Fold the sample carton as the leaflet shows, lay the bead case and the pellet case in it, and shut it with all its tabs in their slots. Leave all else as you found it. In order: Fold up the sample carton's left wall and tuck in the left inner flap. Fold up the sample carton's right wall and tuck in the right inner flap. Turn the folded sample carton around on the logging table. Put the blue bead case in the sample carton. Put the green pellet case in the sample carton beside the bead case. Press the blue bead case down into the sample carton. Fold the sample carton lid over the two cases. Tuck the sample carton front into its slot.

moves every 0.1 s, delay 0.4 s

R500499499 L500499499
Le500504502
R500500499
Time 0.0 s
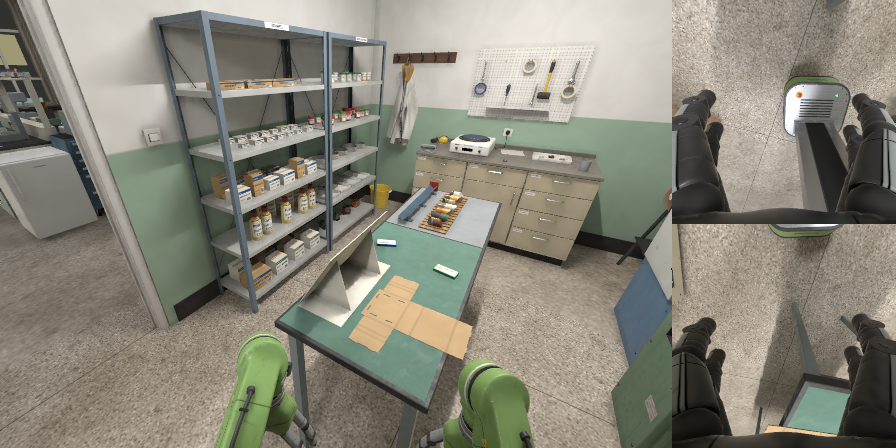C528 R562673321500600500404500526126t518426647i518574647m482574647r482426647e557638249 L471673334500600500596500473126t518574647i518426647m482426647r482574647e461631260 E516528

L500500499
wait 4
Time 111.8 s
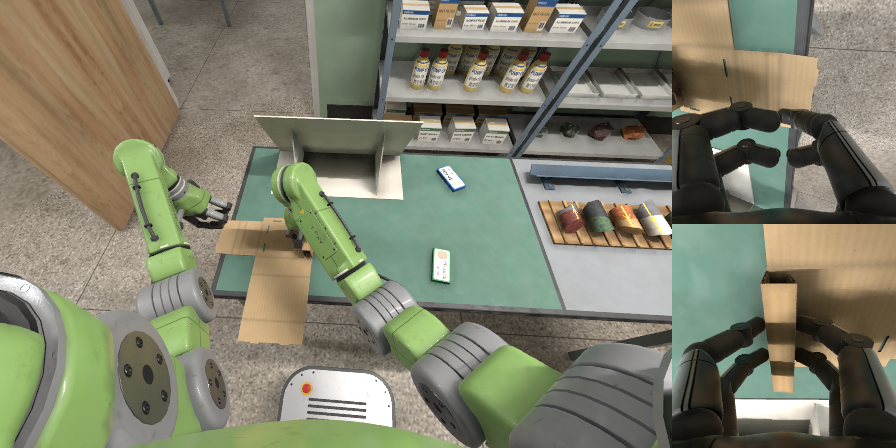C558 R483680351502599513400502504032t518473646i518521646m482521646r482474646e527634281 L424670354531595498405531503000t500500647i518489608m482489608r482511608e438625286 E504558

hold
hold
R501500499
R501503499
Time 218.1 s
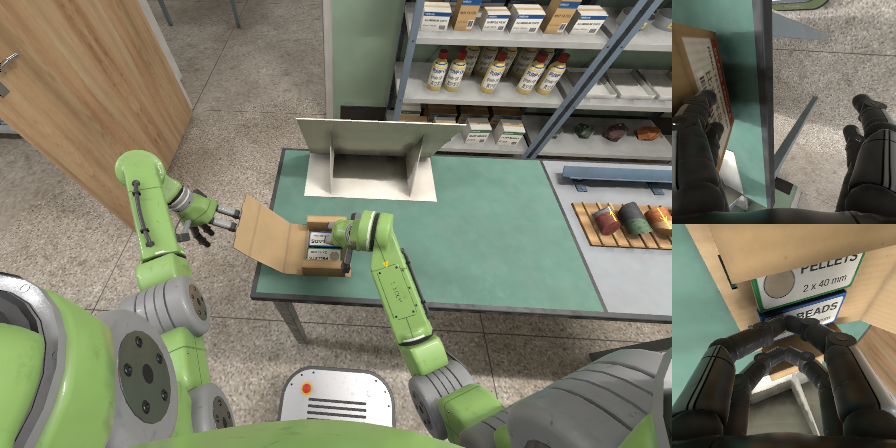C558 R504679351471585544406465504000t518496645i518506647m482505647r482495647e550646254 L434672347541591498409541504126t518574646i518426647m482426646r482574647e442615279 E504558

L513518499m500497499
R500506498 L511516499
L510514498
L508511498
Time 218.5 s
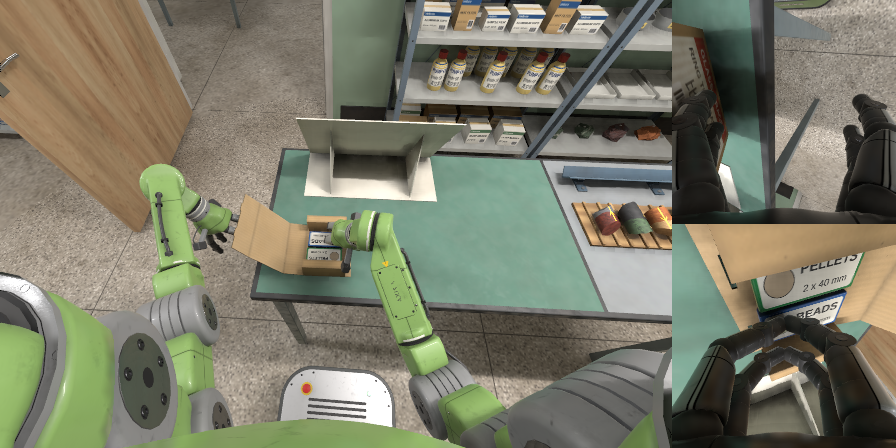C558 R504679351471585544406465504000t518496645i518506647m482505647r482495647e550646254 L440681347541591498409541504126t518574646i518426647m482427647r482574647e445620277 E504558

L506507499
L505504500
L504498500
L503492499i500499500
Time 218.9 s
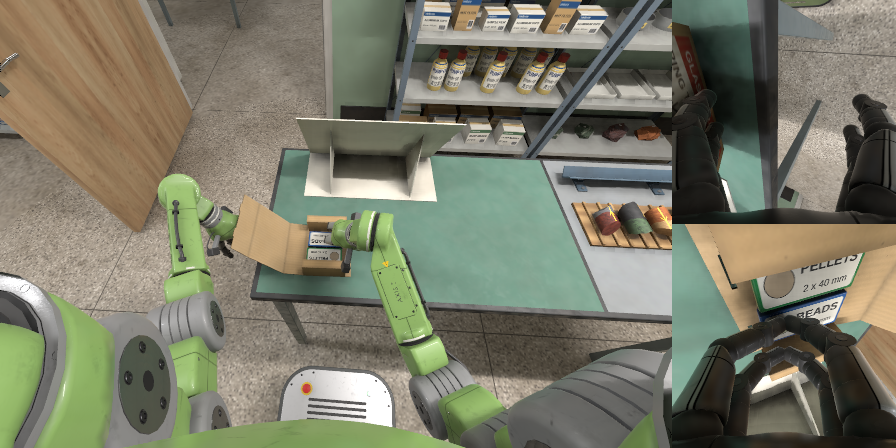C558 R504679351471585544406465504000t518496645i518506647m482505647r482495647e550646254 L444688346541591498409541504126t518574646i518426647m482427647r482574647e446623276 E504558

L503489499501500502500
L503489500m500495498
L504490500500500501500i500498499
L504490500500500501500
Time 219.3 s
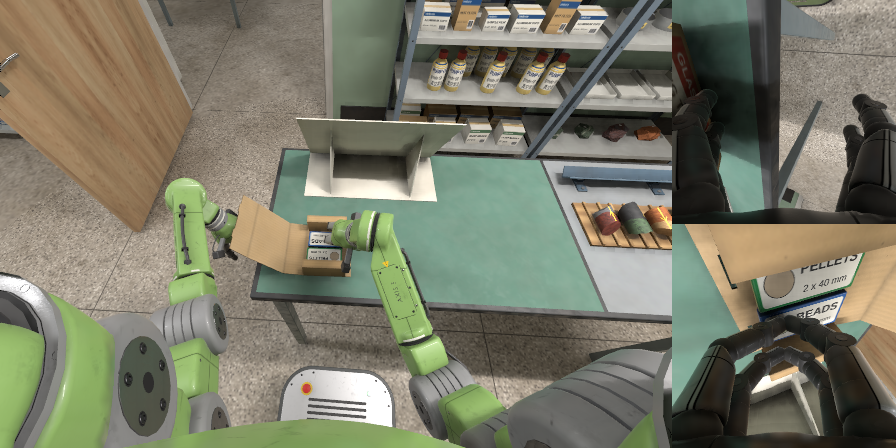C558 R504679351471585544406465504000t518496644i518506647m482505647r482495647e550646254 L446689347541591498409541504126t518574646i518427647m482427647r482574647e447623275 E504558

L504490500
L505489500500501501500i500497499m500493498
R499507498 L506489500500500501500m500493497
R499506498 L506490500500500501500i500495498m500491496
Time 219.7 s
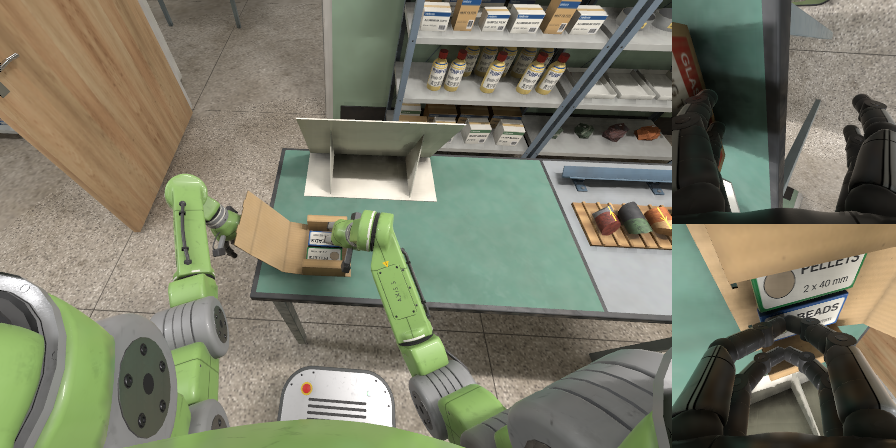C558 R504678351471585544406465504000t518496644i518506647m482505647r482495647e550646255 L447685346538592499408538504126t518574646i518427647m482428647r482574647e448622274 E504558

L506491500
L507491500500500501500i500493497m500490495
L508491500m500489495
L508491499i500493497m500489495
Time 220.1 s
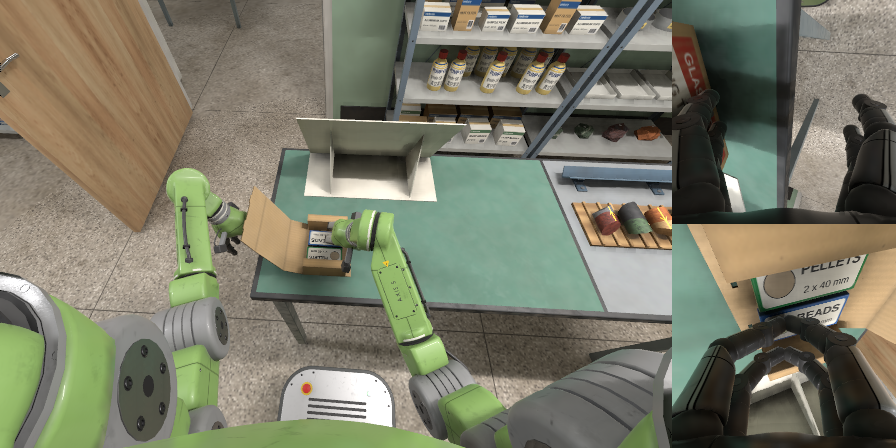C558 R504678351471585544406465504000t518496644i518506647m482505647r482495647e550646255 L448681346536593499407536504126t518574646i518429648m482430649r482574647e449620274 E504558

L506494499500500500500m500489495
Li500493497m500489495
hold
L501498500
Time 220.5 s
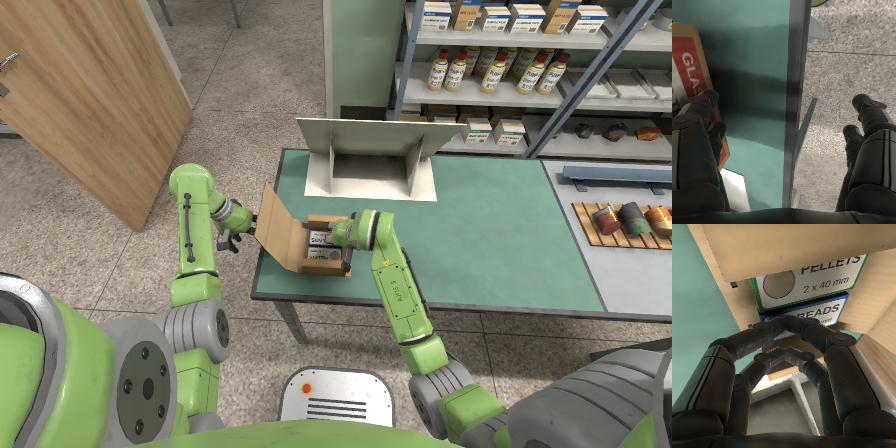C558 R504678351471585544406465504000t518496645i518506647m482505647r482495647e550646255 L450678346534594498406534504126t518574646i518428647m482428647r482574647e450619273 E504558

hold
hold
L504498499m500490496
L508496499501500501500
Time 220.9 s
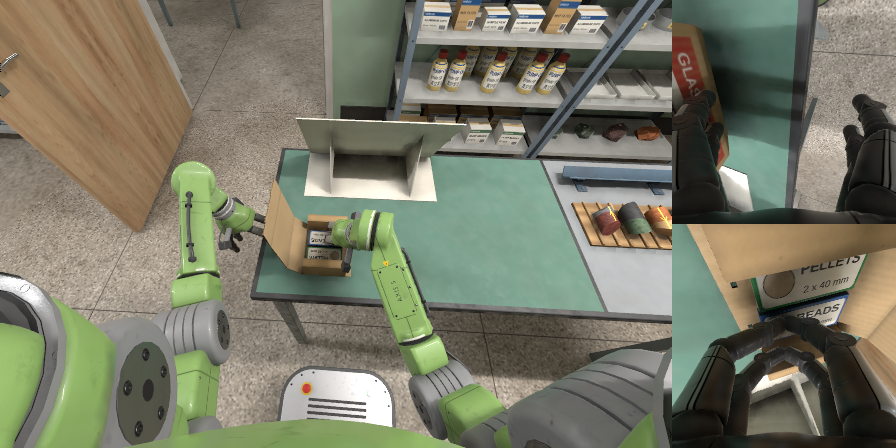C558 R504678351471585544406465504000t518496645i518506647m482505647r482495647e550646255 L451677346534594498406534504126t518574646i518426646m482426646r482574647e450619273 E504558

R500505498 L511495499
R500505498 L511495499500501501500m500492496
L510496499500501501500i500498499
L510496499500500501500
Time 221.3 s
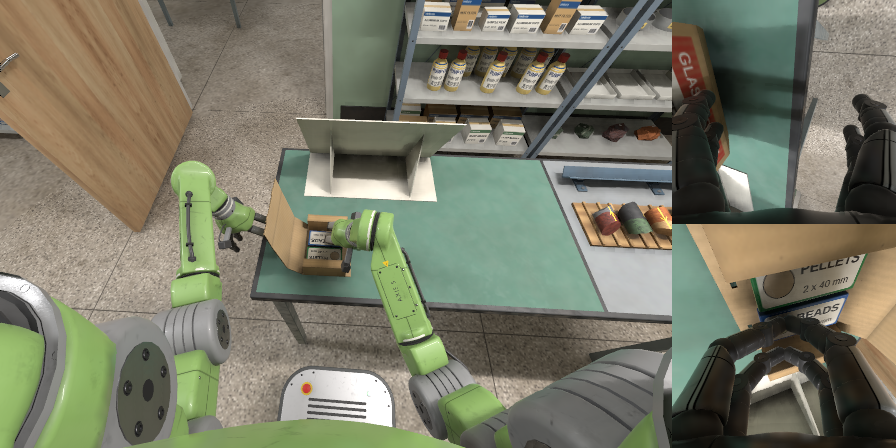C558 R504678351471585544406465504000t518496645i518506647m482505647r482495647e550646254 L452677346534594498406534504126t518574646i518425646m482425646r482574647e450619272 E504558

R500505498 L510497499500500501500m500493496
R500506498 L510498499500500501500i500499500
L509498499500500502500
L509498499i500500501m500494498
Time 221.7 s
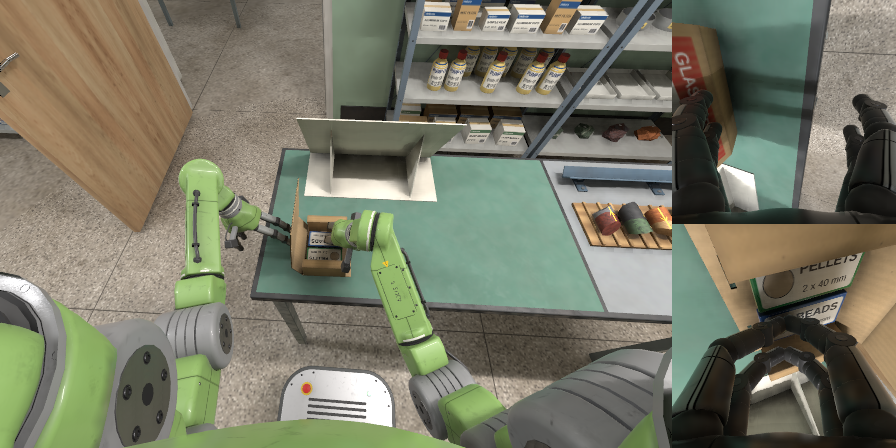C558 R504679351471585544406465504000t518496645i518506647m482505647r482495647e550646254 L456675346531595499405531504126t518574646i518424646m482425646r482574647e452618271 E504558

L509499499i500501500m500495498
L509500499500500501500i500501500m500496499
L509500499500501502500i500502500
L508500499m500497499
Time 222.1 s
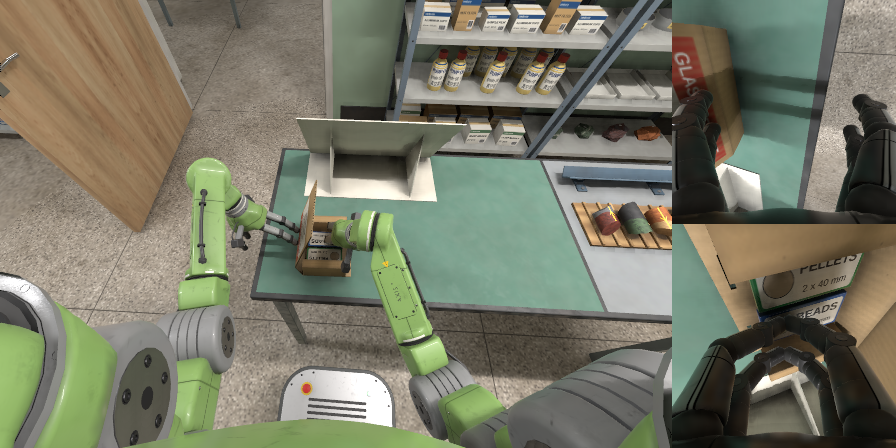C558 R504679351471585544406465504000t518496645i518506647m482505647r482495647e550646255 L459674346529596499405529504126t518574646i518424646m482423645r482574647e453618271 E504558

L507500499500500502500
L507500498m500498499
L506500499
L505501499m500498499
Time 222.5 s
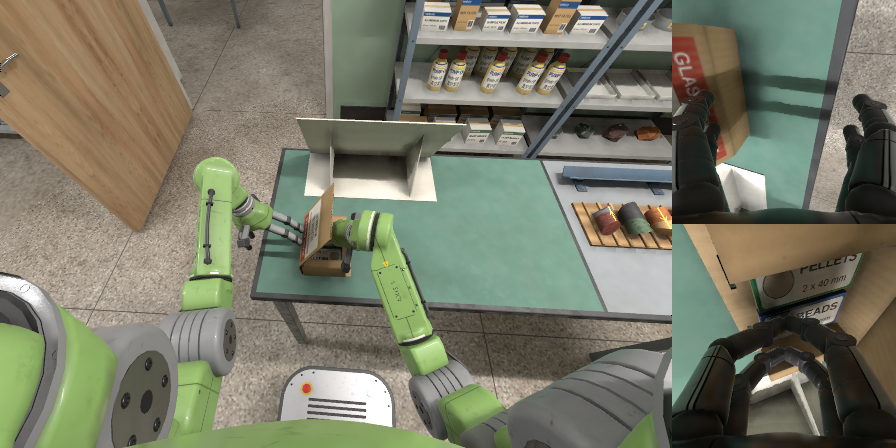C558 R504679351471585544406465504000t518496645i518506647m482505647r482495647e550646255 L462674346528596499404528505126t518574646i518425646m482423646r482574647e454618270 E504558

L504502499
hold
hold
L500500499m500495498
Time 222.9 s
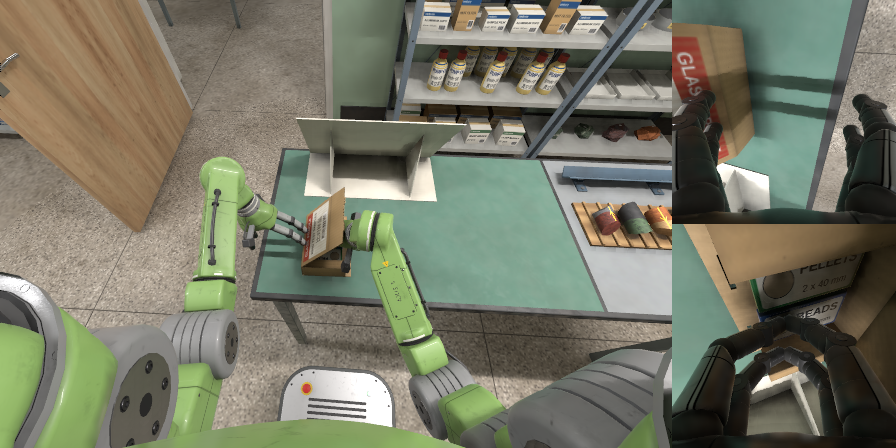C558 R504679351471585544406465504000t518496645i518506647m482505647r482495647e550646255 L464673346527596499404527504126t518574646i518426646m482426647r482574647e454618270 E504558

R500506498 L498496499
L498493499
R500506498 L499490499500500502500e500500501
L501488499
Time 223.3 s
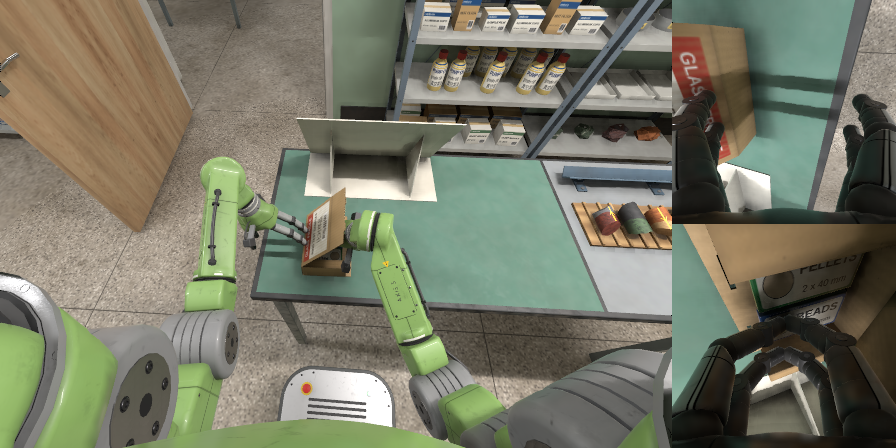C558 R504679351470585544406465504000t518496644i518506647m482505647r482495647e550646255 L464673346528596499404528504126t518574646i518426646m482427647r482574647e454618270 E504558

Re500501499 L504486500m500499499e501499502
L508486500m500502501
Re501499498 L509487499m500503501e502501502
L509488498m500503501
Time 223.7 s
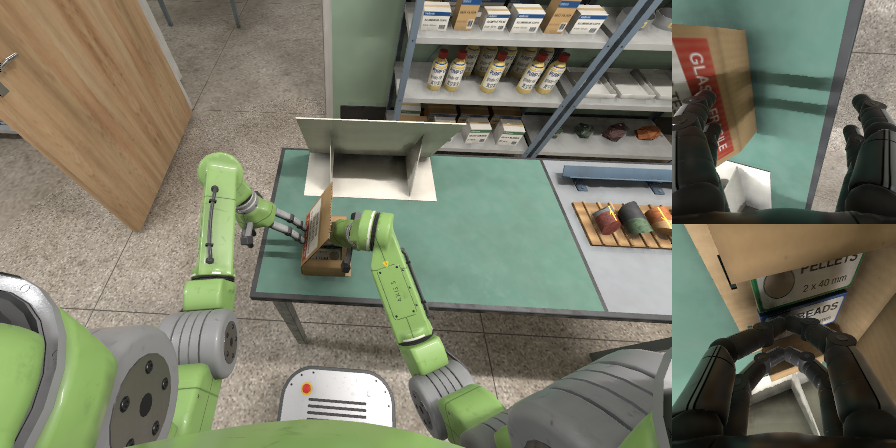C558 R504678351470585544406465504000t518497644i518506647m482505647r482495647e550646255 L463669346526597500404526504126t518574646i518426646m482423645r482574647e454616270 E504558

Re501499498 L507489499e501500503
L506492500
L504494500
Lm500499500
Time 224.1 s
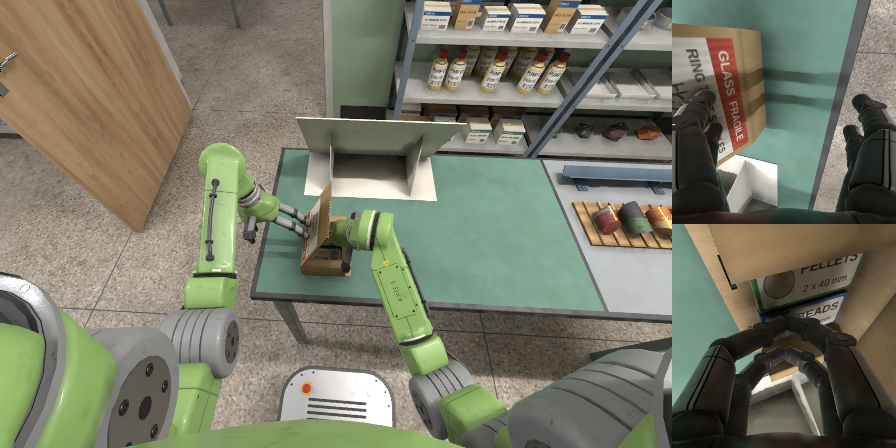C558 R504678351470585544406465504000t518497644i518506647m482505647r482495647e550646255 L467663346526597500403526504126t518574646i518426646m482426647r482574647e455616270 E504558

hold
hold
hold
hold
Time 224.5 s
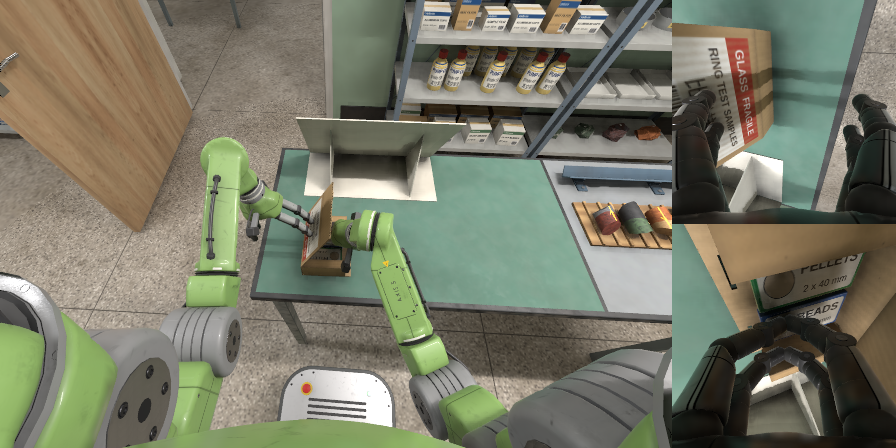C558 R504678351470585544406465504000t518497644i518506647m482505647r482495647e550646254 L469661346526597499403526504126t518574646i518426646m482427646r482574647e455616271 E504558

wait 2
R502499498500497499500 L500501499
R505493497500493498500 L501501499m500499500
R510488496501488497500 L502501499
R515485494502484496500 L503501498
R522486492502483495500 L504501498
R526486492501482495500 L505502499e501505502
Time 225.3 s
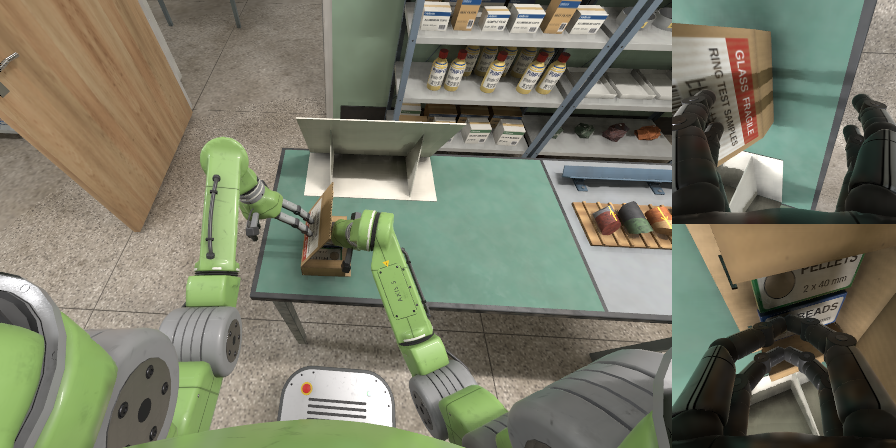C558 R504678350470585542406466502000t518495645i518506647m482505647r482495647e550645254 L469661346526597499404526504126t518574646i518426646m482426647r482574647e455616270 E504558

R530487493501481495500 L504502499
R532488494501481494500 L504503499
R533488494501481494500 L506504499
R531488494501481495500 L507506499
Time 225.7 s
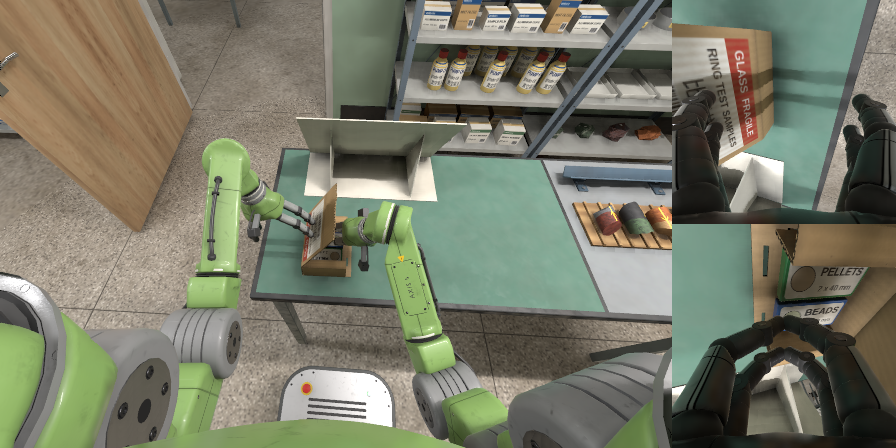C558 R512672348466586537406472479000t518495646i518505647m482505647r482495647e552644254 L470662345526597499404526504126t518574646i518426646m482426647r482574647e455617270 E504558

R528490495501481495500 L507507499
R524492495501481494500i500482491m500482491r500518491 L507508499m500501500
R518494497501481494500t500504497i500488493m500488494r500512494 L506508499
R512496498501481494500t500501499i500496497m500496497r500504497 L506509499m500501500
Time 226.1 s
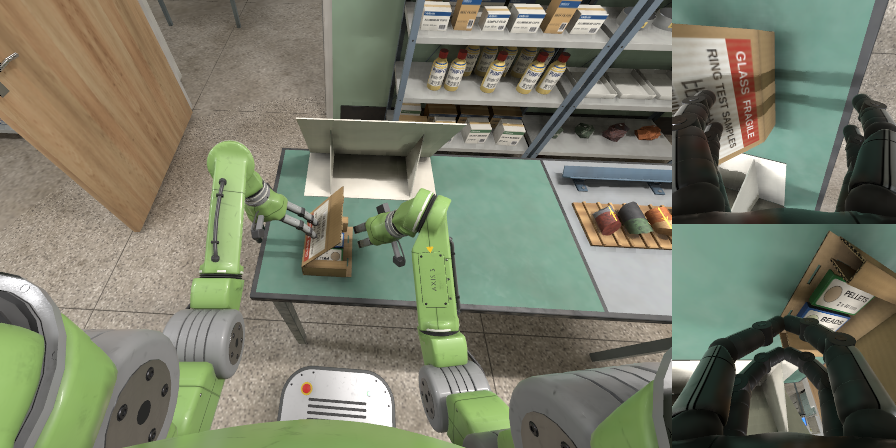C558 R525667345463588529414480453000t518495646i518505647m482505647r482495647e554642256 L472663345526597499404526504126t518574646i518426646m482425647r482574647e456619270 E504558

R507497499501481494500t500492501i500508500m500508500r500492500 L505508499
R504498499501481494500t500497501i500504500m500504500r500496500 L504509498
R502499499501481495500t500492501i500509500m500508500r500492500 L504508498
R500500499501481495500t500498500i500504500m500503500r500497500 L503507498
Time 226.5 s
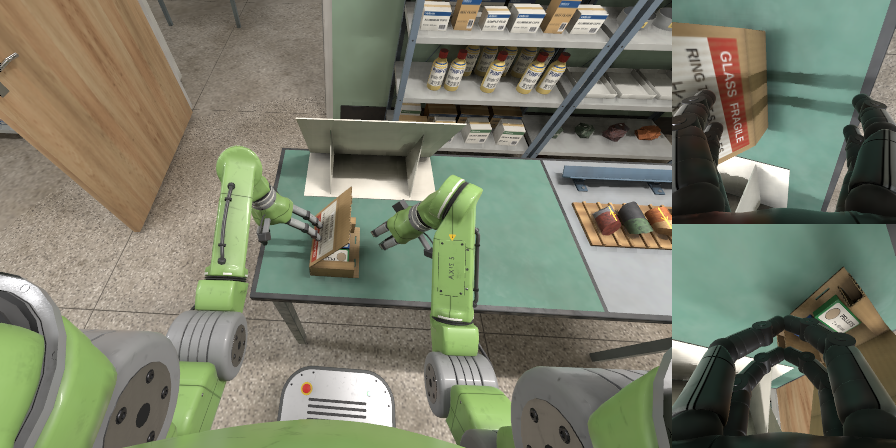C558 R534664343463591520430487430000t518494645i518505647m482505647r482494647e555639261 L474667346526597499404526504126t518574646i518426646m482426647r482574647e456620270 E504558

R499501499501481495500t500493500i500508500m500508500r500492500 L503506499
R498501500502481495500t500498500i500503500m500503500r500497500 L502506499
R498502500502482495500t500493500i500507500m500508500r500492500 L501505499
R498502499501482495500t500498500i500502500m500503500r500497500 L501504499
